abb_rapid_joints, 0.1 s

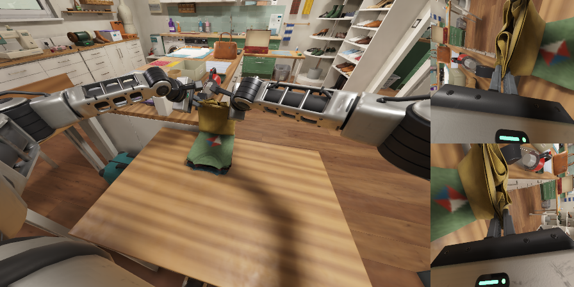R joints 92 -2 -97 66 51 -50 -16, 619 140 1009, 71 35 -62, 64 6 77, 7. L joints 76 61 -75 100 60 -47 -46, 606 274 1014, 76 -21 -62, -64 -6 -77, 7. Torso joints 404. Base. Head 20 42. Camera 119 28 1284, 70 25 -67, 34 -94 0
T_ROB_R: MoveAbsJ [92.0,-2.2,-97.1,66.2,51.2,-49.8,-16.4], vmax, fine, tool0;
T_ROB_R: g_MoveTo 6.6;
T_ROB_L: MoveAbsJ [76.3,61.4,-74.9,99.5,60.2,-46.7,-46.3], vmax, fine, tool0;
T_ROB_L: g_MoveTo 6.8;
Set_torso [403.9];
Set_base [0.0,0.0,0.0];
Set_head [20.0,42.1];

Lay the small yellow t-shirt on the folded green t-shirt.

T_ROB_R: MoveAbsJ [91.6,-0.4,-97.5,71.2,48.6,-51.0,-13.5], vmax, fine, tool0;
T_ROB_R: g_MoveTo 4.2;
T_ROB_L: MoveAbsJ [74.6,63.5,-74.9,103.9,56.5,-47.0,-41.7], vmax, fine, tool0;
T_ROB_L: g_MoveTo 4.5;
